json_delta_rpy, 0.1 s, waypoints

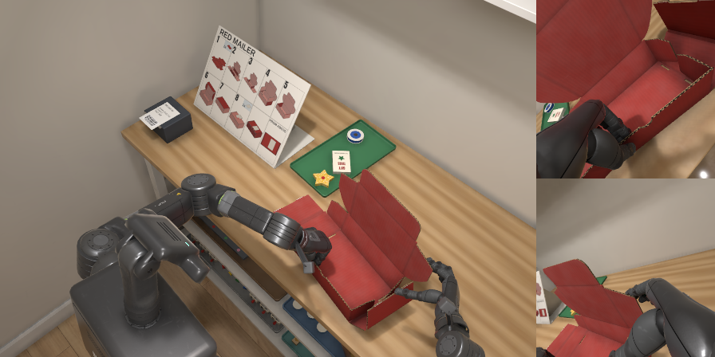R 597 -274 981, 4 88 -47, 100 -3 4, 96, tips 15 -12 123, 21 101 126, 4 107 125, -12 107 122, -28 104 102. L 495 -44 856, -7 1 -100, -97 24 7, 0, tips 15 -37 124, 22 -50 126, 4 -50 125, -13 -47 122, -27 -49 109. Base. Camera -24 -469 2045, 41 48 -78, 75 -66 -1

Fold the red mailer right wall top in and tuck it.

{"right": {"position": {"x": -15.6, "y": 1.3, "z": 1.6}, "rotation": {"roll": 0.1, "pitch": -0.6, "yaw": 0.5}, "thumb": {"thumb_x": 0.5, "thumb_y": 0.5, "thumb_z": 0.2}, "index": {"index_x": 0.2, "index_y": 3.9, "index_z": -1.3}, "middle": {"middle_x": -0.1, "middle_y": 0.3, "middle_z": 0.4}, "ring": {"ring_x": 0.1, "ring_y": -0.7, "ring_z": -0.2}, "little": {"little_x": 0.4, "little_y": -0.9, "little_z": 0.6}}, "left": {"position": {"x": 0.0, "y": 0.5, "z": -2.0}, "rotation": {"roll": 0.1, "pitch": 0.1, "yaw": 0.0}, "grip": 0.01, "thumb": {"thumb_x": -1.7, "thumb_y": -22.0, "thumb_z": -9.0}, "index": {"index_x": -1.5, "index_y": 9.2, "index_z": -3.1}, "middle": {"middle_x": 0.1, "middle_y": 4.1, "middle_z": -2.4}, "ring": {"ring_x": 1.0, "ring_y": 3.6, "ring_z": -1.8}, "little": {"little_x": 0.1, "little_y": 0.0, "little_z": 0.0}}, "base": {"forward": 0.0, "left": 0.1, "turn_left": 0.0}}
